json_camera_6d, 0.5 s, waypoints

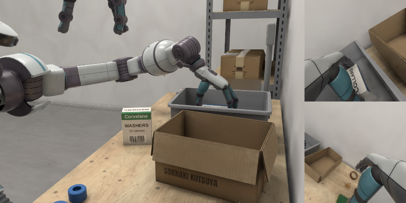R -130 -163 631, 3 96 29, 93 8 -35, 119, tips 21 -13 152, 30 130 154, 6 130 155. L 235 33 1118, 2 96 29, -94 -8 33, 94, tips 21 -3 153, 30 -118 155, 6 -118 155. Camera 484, -3 -96 -29
{"right": {"position": [-0.130, -0.163, 0.631], "rotation": [0.360, -0.281, 0.889, 0.932, 0.076, -0.353], "gripper": 0.119, "thumb": [0.021, -0.013, 0.152], "index": [0.030, 0.130, 0.154], "middle": [0.006, 0.130, 0.155]}, "left": {"position": [0.235, 0.033, 1.118], "rotation": [-0.341, 0.282, -0.897, -0.940, -0.079, 0.333], "gripper": 0.094, "thumb": [0.021, -0.003, 0.153], "index": [0.030, -0.118, 0.155], "middle": [0.006, -0.118, 0.155]}}

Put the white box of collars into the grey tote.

{"right": {"position": [-0.130, -0.164, 0.631], "rotation": [0.360, -0.281, 0.890, 0.933, 0.076, -0.353], "gripper": 0.119, "thumb": [0.021, -0.013, 0.152], "index": [0.030, 0.130, 0.154], "middle": [0.006, 0.130, 0.155]}, "left": {"position": [0.235, 0.032, 1.118], "rotation": [-0.342, 0.283, -0.896, -0.940, -0.081, 0.333], "gripper": 0.100, "thumb": [0.021, 0.001, 0.153], "index": [0.030, -0.121, 0.155], "middle": [0.006, -0.121, 0.155]}}
